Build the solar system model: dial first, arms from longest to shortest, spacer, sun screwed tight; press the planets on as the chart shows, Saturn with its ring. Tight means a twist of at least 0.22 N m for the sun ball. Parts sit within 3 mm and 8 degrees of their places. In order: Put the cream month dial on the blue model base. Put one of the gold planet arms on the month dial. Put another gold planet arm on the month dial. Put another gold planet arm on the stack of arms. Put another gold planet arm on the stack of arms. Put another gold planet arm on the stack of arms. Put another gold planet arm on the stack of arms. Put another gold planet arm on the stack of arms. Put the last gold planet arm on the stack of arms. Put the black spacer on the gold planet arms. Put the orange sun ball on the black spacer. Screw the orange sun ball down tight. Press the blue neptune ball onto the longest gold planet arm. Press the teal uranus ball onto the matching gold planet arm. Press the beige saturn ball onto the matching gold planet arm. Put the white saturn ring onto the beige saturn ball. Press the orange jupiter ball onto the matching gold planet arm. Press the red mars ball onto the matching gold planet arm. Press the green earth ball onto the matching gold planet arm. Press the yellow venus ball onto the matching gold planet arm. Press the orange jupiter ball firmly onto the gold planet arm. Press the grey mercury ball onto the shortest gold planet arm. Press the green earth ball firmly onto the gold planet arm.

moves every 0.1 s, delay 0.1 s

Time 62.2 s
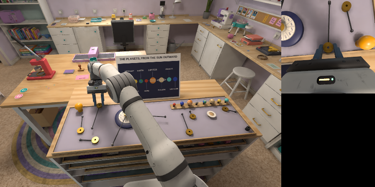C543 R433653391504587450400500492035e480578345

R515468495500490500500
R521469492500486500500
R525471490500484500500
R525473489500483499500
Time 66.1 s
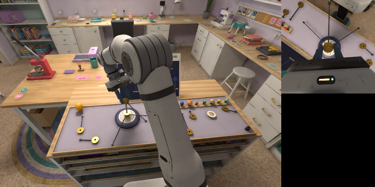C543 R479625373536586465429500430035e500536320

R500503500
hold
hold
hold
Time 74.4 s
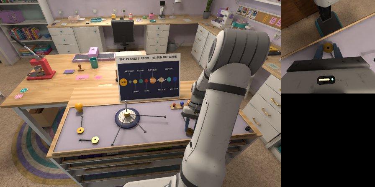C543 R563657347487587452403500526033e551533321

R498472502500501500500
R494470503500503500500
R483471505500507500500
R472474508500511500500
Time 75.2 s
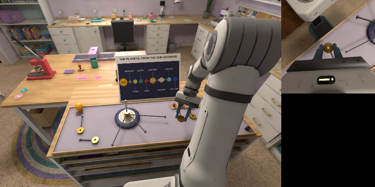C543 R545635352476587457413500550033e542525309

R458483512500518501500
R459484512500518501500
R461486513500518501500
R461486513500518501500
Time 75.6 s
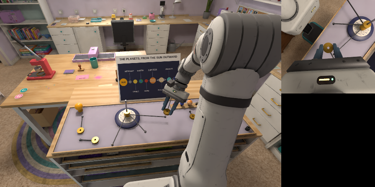C543 R527628358465587465430500571033e537523304

R460485513500518500500
R459484513500518500500
R459484513500518501500
R459485513500518501500
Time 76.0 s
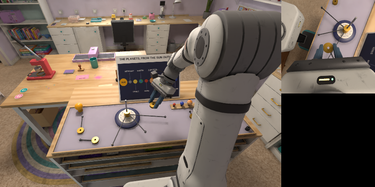C543 R510621363457587475451501587033e532521299

R460487512501516500500
R461490511501513500500
R463494510500509501500
R465497509500506501500
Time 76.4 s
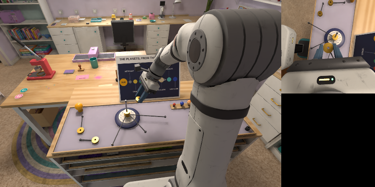C543 R493616368453587485471500596033e528520296

R466499509
R469499509
R478504508
R487508506
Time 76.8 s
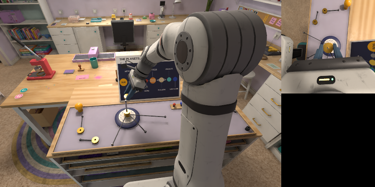C543 R479616372452587487474500597033e524521299

R494509503
R499507501
R501505499
R501503499
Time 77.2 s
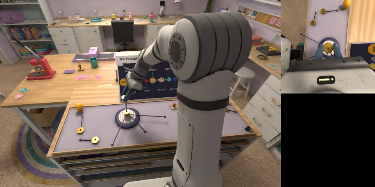C543 R476619373452587487474500597033e523522302

R500502500
hold
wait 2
R501500499
R502501498
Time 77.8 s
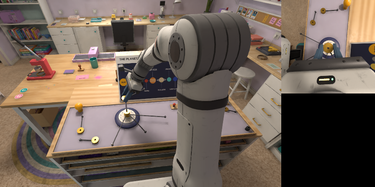C543 R476620373452587487474500597033e523522302

hold
hold
hold
R500500501
R500502501
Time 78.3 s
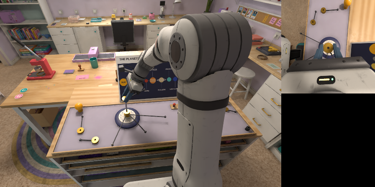C543 R477621373452587487474500597033e523522302

R500504501
R500505500
R500506500
R500507500
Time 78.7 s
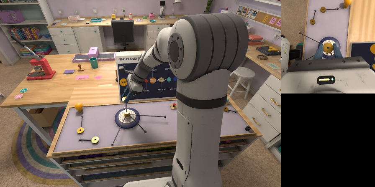C543 R477623373452587487474500597033e522523303

R500506500
R500505500
R500505500
R500504500
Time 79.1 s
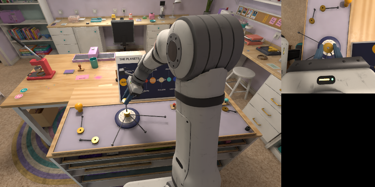C543 R477625373452587487474500597033e522523305

hold
R500500500
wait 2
R500504500
R500508500
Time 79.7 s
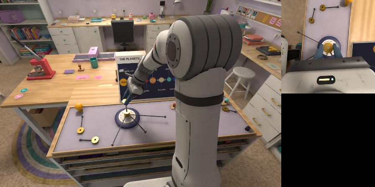C543 R477626373452587487474500597033e522523305

R500513500
R501516499
R501519499
R500520499
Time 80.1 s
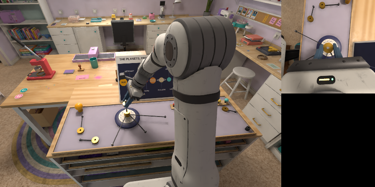C543 R477632373452587487474500597033e521525308

R500520500
R500519500
R500514500
R500509500
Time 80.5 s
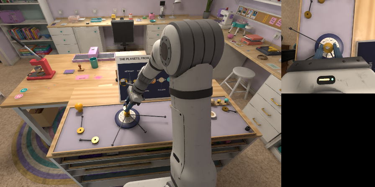C543 R477641373452587487474500597033e520527313

R501506499
R501503499
R501501500
hold
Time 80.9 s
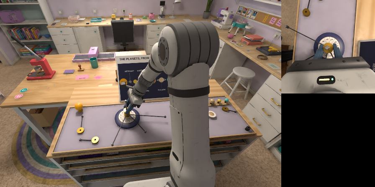C543 R477644373452587487474500597033e520528315

hold
hold
R500500500500500500514
hold
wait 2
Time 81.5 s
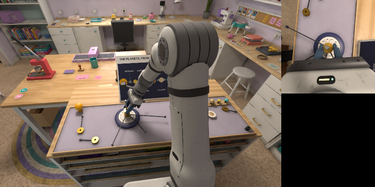C543 R477644373452587487474500597037e520528315

hold
hold
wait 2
R501491501
R502481502
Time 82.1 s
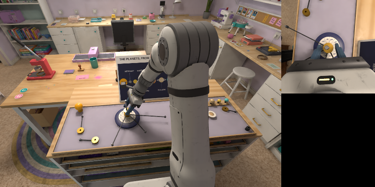C543 R477644373452587487474500597047e520528315

R502471501
R502464501
R502459501
R502458500
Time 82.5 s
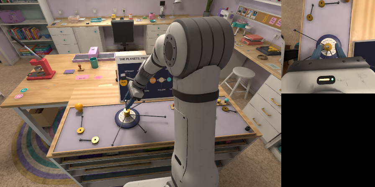C543 R478630374452587487474500597047e522525309

R494463496500496500500
R484471492500491500500
R475486490500486500500
R469499488499484500500
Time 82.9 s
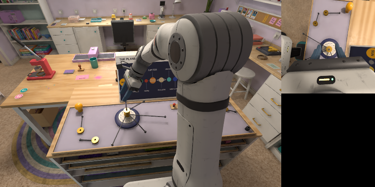C543 R473615372453587484466499594047e522522301

R466506487499483500500
R466508487500483500500
R467509487500483500500
R468510488500483500500
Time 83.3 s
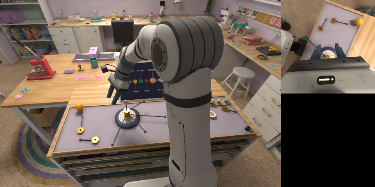C543 R459618366460587472443500582047e516524305

R469513488500483501500
R470515488500483501500
R470515488500484500500
R470515488500484500500
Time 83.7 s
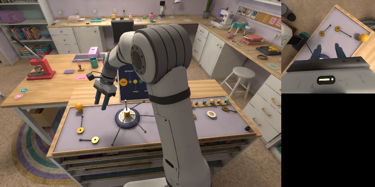C543 R445624361468587462424500564047e506529311

R471516488500483500500
R472518488500483500500
R471518489499483501500
R470518490499483501500
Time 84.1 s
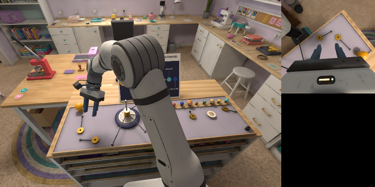C543 R432632356479587455410501543047e495535316

R469518489500484500500
R469519488501484500500
R473521489500485500500
R478523492500488500500
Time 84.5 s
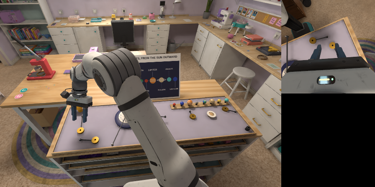C543 R419640351491587451402500518047e483545319

R488523496500493501500
R496520499500497501500
R501515500
R501511500
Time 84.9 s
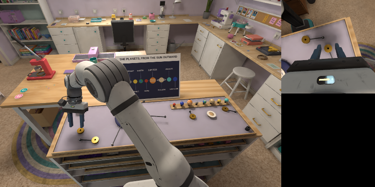C543 R414649349496587450400500509047e475552322

R501506500
hold
hold
hold
R500504500
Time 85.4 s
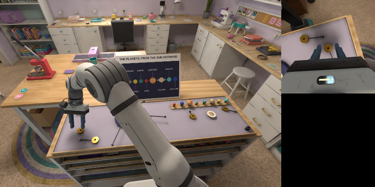C543 R415651350495587450400500509047e475553322

R500508500
R501512500
R502514501
R501513501
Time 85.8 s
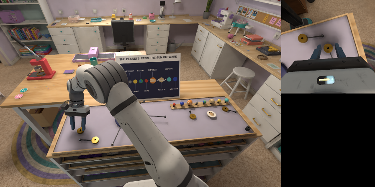C543 R415656350495587450400500509047e474555323

R500511500
R500508499
R501505500
hold
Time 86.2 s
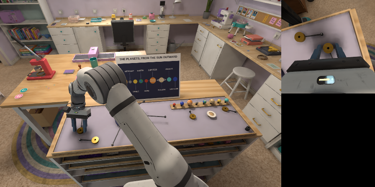C543 R415660350495587450400500509047e473557325

hold
R500499499500500500460
R500499499500500500460
R500500500500500500460
R500500500500500500463
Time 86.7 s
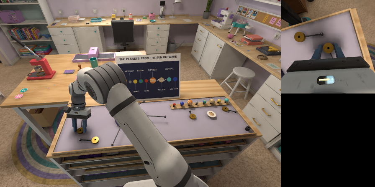C543 R415660350495587450400500509037e473557325

hold
hold
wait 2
R500495500
R500489500
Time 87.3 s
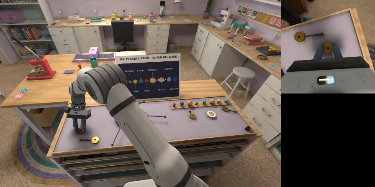C543 R415660350496587450400500509033e473557325

R500482500
R501476500
R501472501500499500500
R503470503500498500500
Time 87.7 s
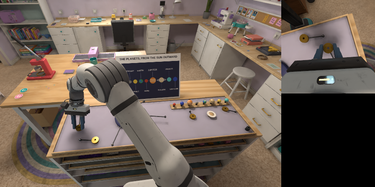C543 R416651350495587450400500509033e475554323

R512470505500493500500
R521471507500488500500
R527475508499485499500
R530479509499483499500
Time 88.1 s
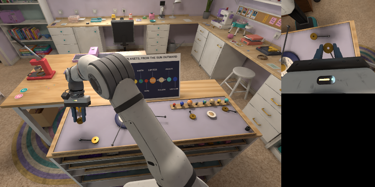C543 R422639352502587451400500496033e479548321

R530481510500482500500
R531481511500482500500
R531482510500482499500
R531483510500482499500
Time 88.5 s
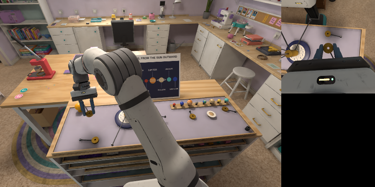C543 R435631357515587452405500470033e483545320

R532482510500482500500
R532481511500483500500
R531482512500483499500
R531483512500482499500
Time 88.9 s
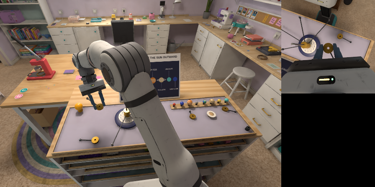C543 R449623361527587458416500446033e488541319

R533483512500483500500
R534484512500485500500
R534489512500489500500
R533495513500494499500
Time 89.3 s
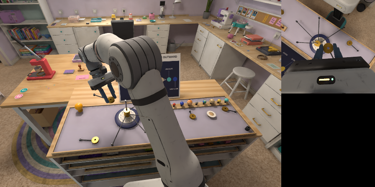C543 R464616367536587465431500428033e494536316

R531498512500497499500
R528499510
R521504506
R514509504
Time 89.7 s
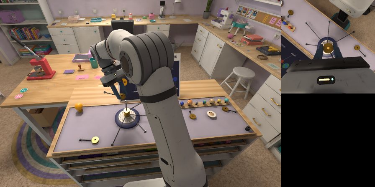C543 R477615371538586467434500425033e500534316

R506509502
R501508500
R499506499
R499504500
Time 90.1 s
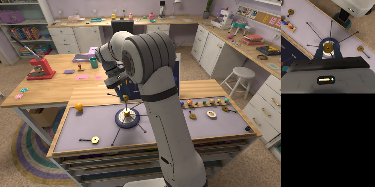C543 R479619372538586467434500425033e501534317

R500502500
hold
hold
hold
R500501500
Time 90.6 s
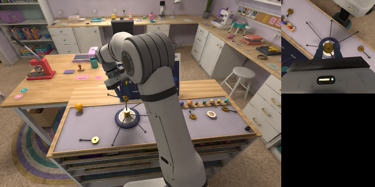C543 R479620372538586467434500425033e501534318

R500502500
R500504500
R500506500
R500507500
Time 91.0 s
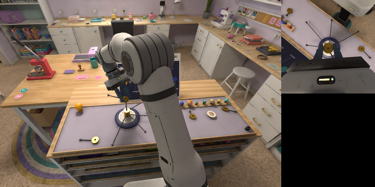C543 R479622372538586467434500425033e501534318

R500508500
R500508500
R500506500
R500504500
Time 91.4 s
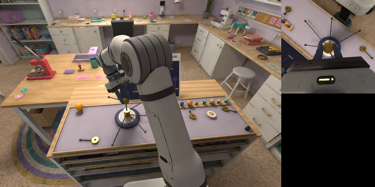C543 R479625372538586467434500425033e500535319

R500503499
hold
hold
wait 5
R500504499
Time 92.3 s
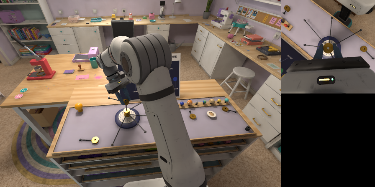C543 R479627372538586467434500425033e500536319

R501510500
R501515500
R500518500
R499520500
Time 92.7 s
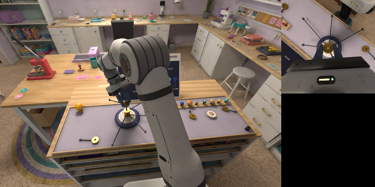C543 R479632372538586467434500425033e499537321

R499521499
R500517499
R500511500
R500507500
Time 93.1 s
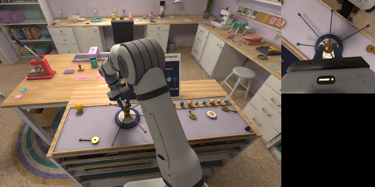C543 R479640372538586467434500425033e497539323

R500504500
hold
hold
R500500500500500500515
R500500500500500500513
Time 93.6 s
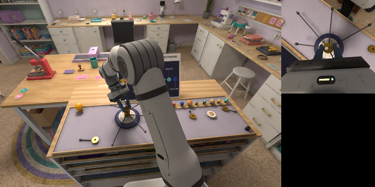C543 R479641372538586467434500425033e497540324

hold
hold
hold
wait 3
R500491500
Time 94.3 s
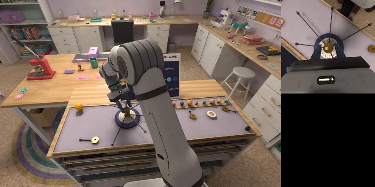C543 R479641372538586467434500425046e497540324

R499482500
R496472502
R494465503
R493460503
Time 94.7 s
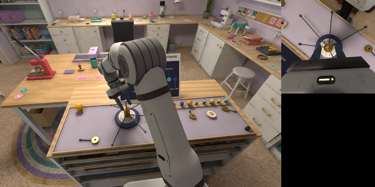C543 R478634373538586467434500425046e498538322

R492460498500499500500
R484472487500496500500
R475489475500493500500
R470502468500492500500
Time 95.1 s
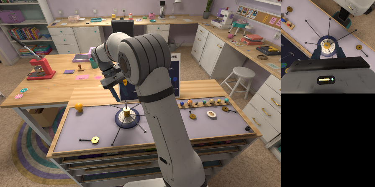C543 R473619371538587468436500423046e498535317

R470511465500491500500
R471518465500491500500
R470522467500492500500
R471525470500492500500
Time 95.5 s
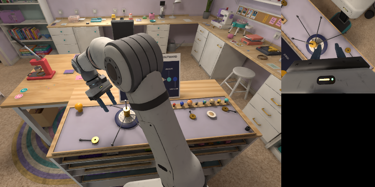C543 R461623356543587474447501415046e492533309

R472526471499491500500
R473527472499492500500
R475529474500493501500
R478530478500494501500
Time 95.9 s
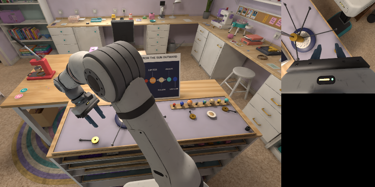C543 R448634344546586479458500409046e483536306

R483528483500495501500
R490526492
R496522499500499500500
R499516501
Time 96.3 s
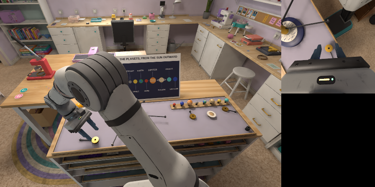C543 R441646336547587483465500406046e476541305

R499510500
R500504500
R500501500
hold
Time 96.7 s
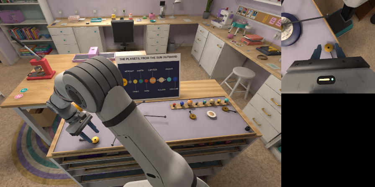C543 R440652337547586483465501406046e473543306

hold
R500504500
R501508500
R501512500
R500513500
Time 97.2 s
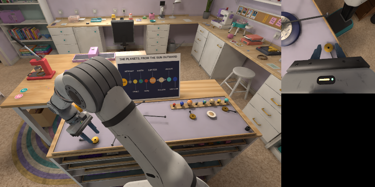C543 R440653337547586483465500406046e473544306

R499512501
R500510500
R500508500
R500506500
